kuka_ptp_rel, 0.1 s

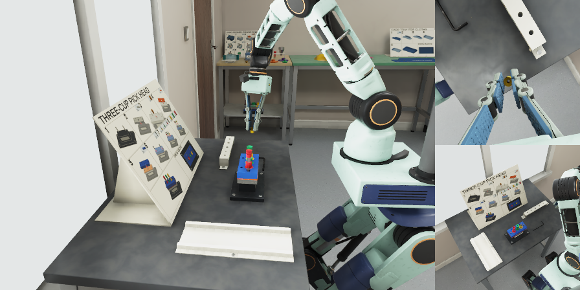R joints -6 32 -65 112 44 70 33, 364 -238 919, 9 23 -97, 93 -36 0, 14. Torso joints 280. Camera 389 923 1314, 9 -92 -38, -100 -8 -2

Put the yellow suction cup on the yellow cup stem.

PTP_REL {A1 -2.31, A2 -1.66, A3 -1.21, A4 0.43, A5 -1.36, A6 0.26, A7 1.37}
GRIP(0.4)
